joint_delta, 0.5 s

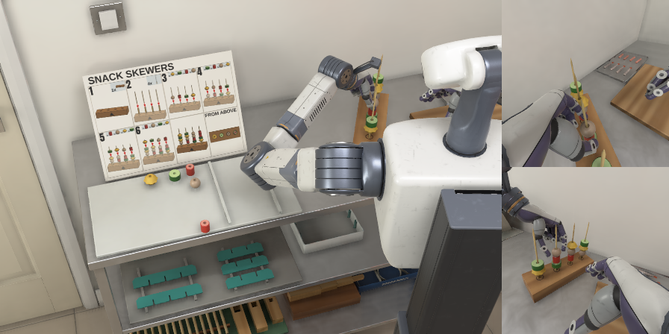R joints 74 56 -85 115 -117 36 -124, 535 -93 153, -3 48 -88, 94 32 14, 96, tips 15 -12 123, 21 106 124, 4 106 125, -13 107 122, -28 104 102. L joints 44 29 -38 98 53 -69 41, 607 66 136, -9 -49 -86, -98 19 0, 22, tips 15 -21 125, 15 -73 125, 7 -43 73, -10 -41 62, -22 -39 58. Torso joints 729. Base. Camera -840 372 1261, 72 3 -69, 2 -100 -1

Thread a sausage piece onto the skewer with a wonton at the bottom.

L500535526488546501459499t500500500i500500500m500500501r500500503l500500501 B500500500
